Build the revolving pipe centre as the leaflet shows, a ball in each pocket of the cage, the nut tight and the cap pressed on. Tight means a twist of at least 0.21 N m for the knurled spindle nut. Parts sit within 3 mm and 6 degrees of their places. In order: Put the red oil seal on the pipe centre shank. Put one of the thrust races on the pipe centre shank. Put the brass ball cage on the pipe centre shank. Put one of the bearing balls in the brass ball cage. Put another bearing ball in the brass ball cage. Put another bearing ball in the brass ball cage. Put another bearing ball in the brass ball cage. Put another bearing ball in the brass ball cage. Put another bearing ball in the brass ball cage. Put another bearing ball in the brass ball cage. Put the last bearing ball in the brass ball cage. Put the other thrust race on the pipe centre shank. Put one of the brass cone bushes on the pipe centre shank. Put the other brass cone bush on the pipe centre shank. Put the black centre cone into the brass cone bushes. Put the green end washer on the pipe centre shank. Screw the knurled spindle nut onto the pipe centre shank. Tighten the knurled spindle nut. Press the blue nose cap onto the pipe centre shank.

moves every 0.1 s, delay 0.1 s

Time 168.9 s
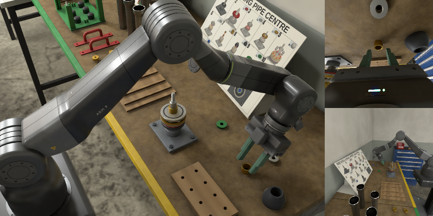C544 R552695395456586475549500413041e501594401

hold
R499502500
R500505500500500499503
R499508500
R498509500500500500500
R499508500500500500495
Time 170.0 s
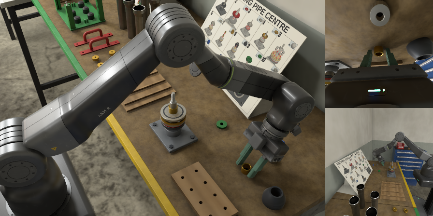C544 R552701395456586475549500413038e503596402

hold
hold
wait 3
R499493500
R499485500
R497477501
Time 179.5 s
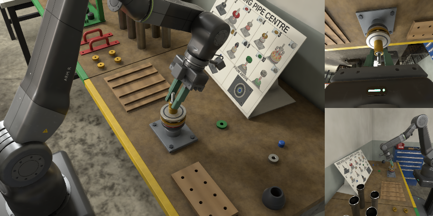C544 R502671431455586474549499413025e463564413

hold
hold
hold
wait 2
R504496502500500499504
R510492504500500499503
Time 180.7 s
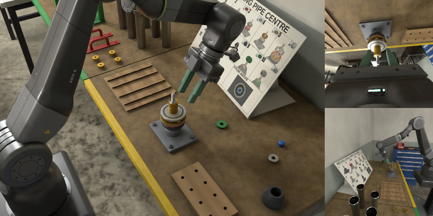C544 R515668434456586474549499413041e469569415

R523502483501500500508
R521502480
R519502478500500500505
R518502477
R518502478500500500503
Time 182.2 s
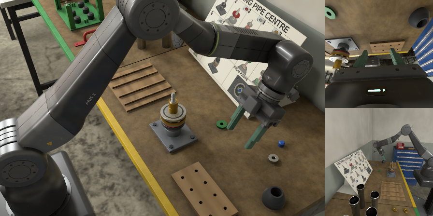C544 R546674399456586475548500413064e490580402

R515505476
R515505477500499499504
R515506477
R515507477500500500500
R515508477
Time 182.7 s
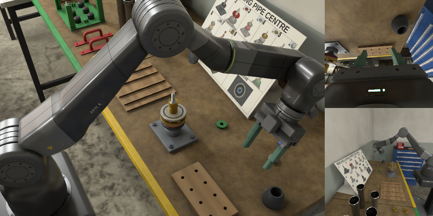C544 R555677386456586475549500413068e497586396

R515509477500500500503
R515509477
R514510479
R511516484
R507521489500500499503
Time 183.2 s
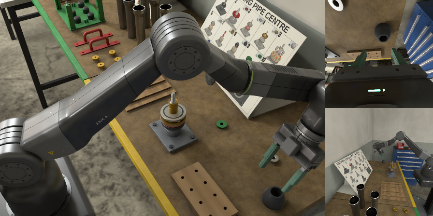C544 R564683374455586475549500413071e505595390

R504519495
R501515499
R499508500
hold
hold
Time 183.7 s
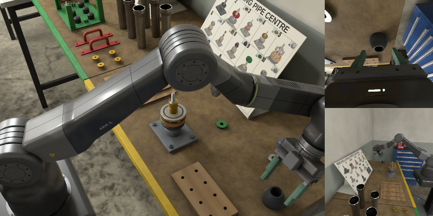C544 R566691372456586475549500413074e509601389

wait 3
R499499501
R499499502
hold
R498499501
hold
hold
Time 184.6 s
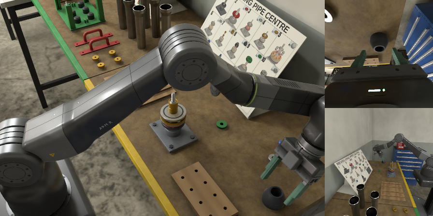C544 R566691373456586475549500413074e508600389

R499503499
R499507497500500500503
R499512497
R499514499
R499513500
R499510501500500500496
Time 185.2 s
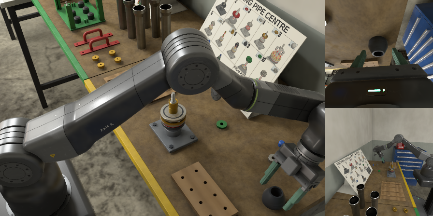C544 R566697372456586475549500413077e510604389

R499507501
R499505501
hold
R498500500
hold
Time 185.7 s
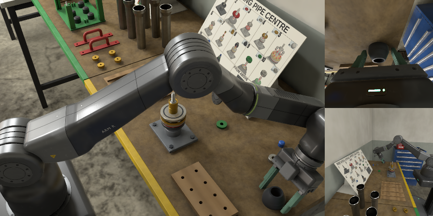C544 R566700372456586475549500413070e511605389

hold
R499500501500500500476
hold
hold
hold
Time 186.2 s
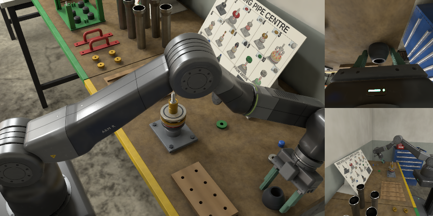C544 R566701372456586475549500413057e511605389

hold
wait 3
R499492500
R499485499
R498476500
R497470502
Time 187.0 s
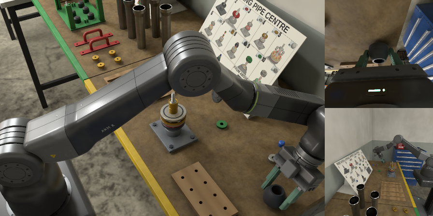C544 R566697372456586475549500413057e510604389

R493468506
R488470511
R483475515
R481478516
R481480518
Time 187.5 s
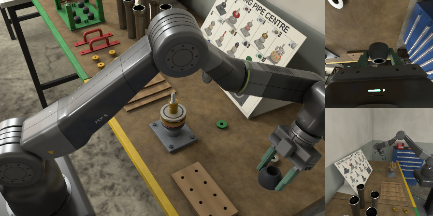C544 R559682377456586475549500413057e502590391

R481481520
R480482520
R478483520
R478484520
R479485520
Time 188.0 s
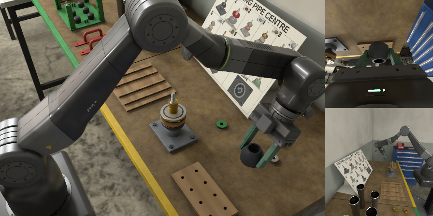C544 R549674387456586475549500413057e494582395

R479486520
R479486520
R479486520
R479486519
R479486519
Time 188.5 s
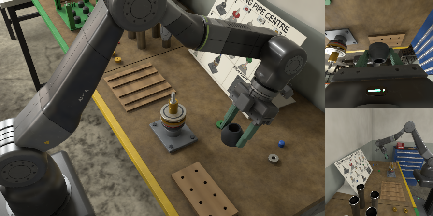C544 R538667398456586475549500413057e484573399

R479486520
R479486521
R478487520
R478487520
R478487520
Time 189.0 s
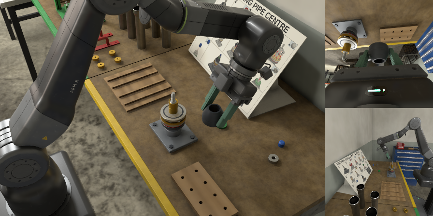C544 R526661409456586475549500413057e474567402

R479488520
R478489520
R478489521
R477491521
R478493521500500500500
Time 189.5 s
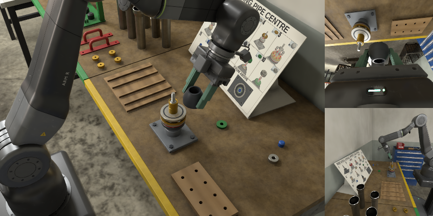C544 R513655421456586475549500413057e462561405

R478496520
R479500520
R480505519
R487509512
R494511505
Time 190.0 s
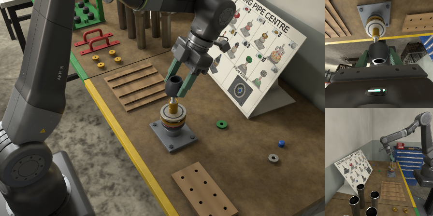C544 R503656431456586475549499413057e457559407

R498510500
R499508499
R499504499
R499501499
hold
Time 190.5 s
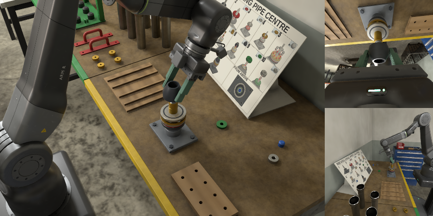C544 R502661431456586475549500413057e458560409

R500499499
hold
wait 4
R500498498
hold
R499498499
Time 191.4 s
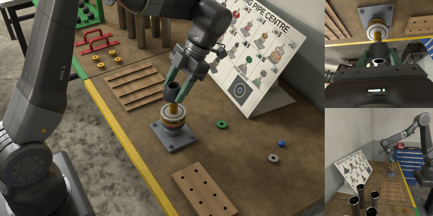C544 R502662431456586475549500413057e459560409

hold
hold
R499501500
R499504501
R499505501
R500505500
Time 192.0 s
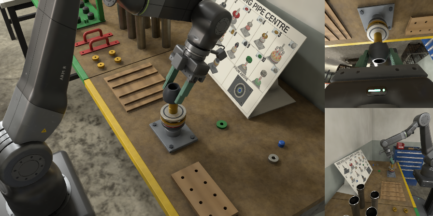C544 R502663431456586475549500413057e459561410

R500504499
R500503499
R499501500
hold
hold
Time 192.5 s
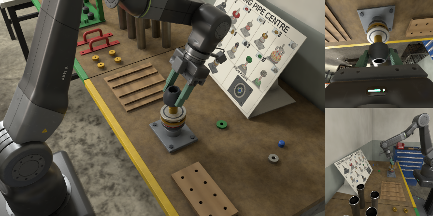C544 R502666431456586475549500413057e460562411

hold
R500499499
hold
R499500499
R499500500
R499501500
R499501500
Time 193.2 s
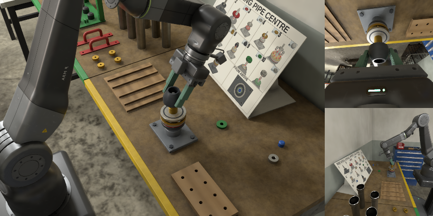C544 R502667431456586475549500413057e460562411

R498502499
R498503499
R499503499
R499503499
R499503499
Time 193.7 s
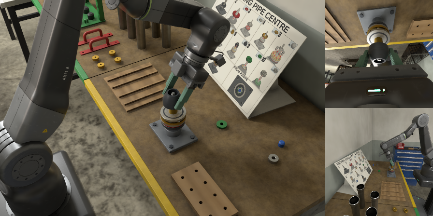C544 R502669431456586475549500413057e461563412

R500503499
R500503499
R499503500
R499503500
R499504499
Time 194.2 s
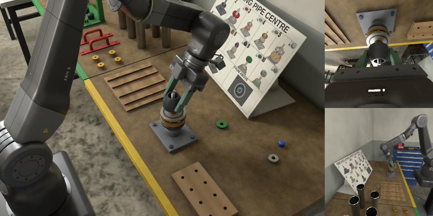C544 R502671431456586475549500413057e462564412

R499504499
R499504499
R499503499
R499503499
R499503499
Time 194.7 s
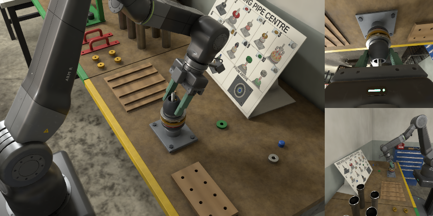C544 R502674431456586475549500413057e463565413

R499502500
R499501500
R499500500
R499500500
R499500500
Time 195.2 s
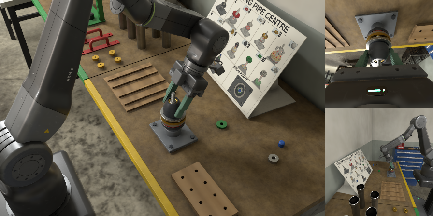C544 R502676431456586475549500413057e464565414

hold
R499500500
hold
hold
R499500500
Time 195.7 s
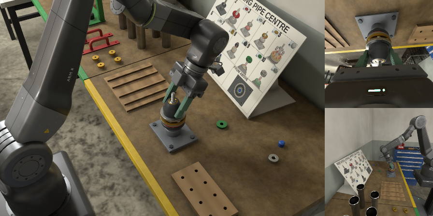C544 R502677431456586475549500413057e465566414

hold
R499501500
R499502499
R499498500
hold
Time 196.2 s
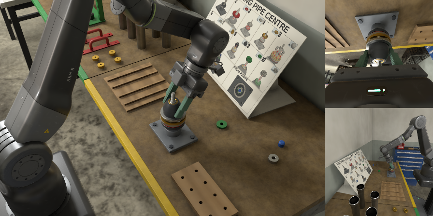C544 R502677431456586475549500413057e465566414

hold
hold
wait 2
R499500499500500500514
R499500499500500500512
hold
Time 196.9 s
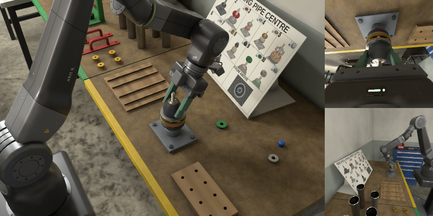C544 R502677431456586475549500413058e465566414

hold
hold
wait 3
R503495501
R507490503
R513488507500500499500
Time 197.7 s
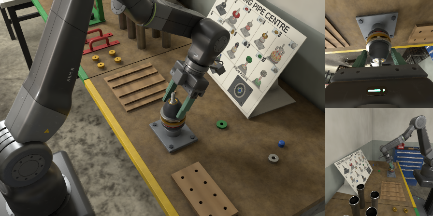C544 R504675432456586475549500413069e465566414

R519488509
R522491510501500499500
R524495511501500498503
R524499509501500497500
R524503507502500497495
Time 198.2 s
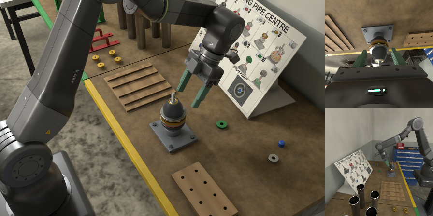C544 R516671438459588476549499413069e470570417

R524508504502500497500
R524511502502500496490
R523514499502500496500
R521516496502500496496
R520517496502500496500
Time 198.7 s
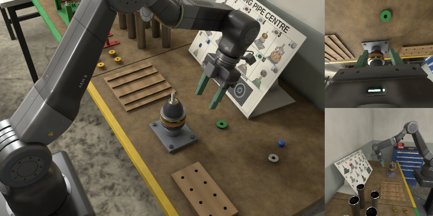C544 R528677439463591479549499413056e476575418

R518518496502500497497
R517520497502500497500
R515522498
R511523499
R509523500500500499497
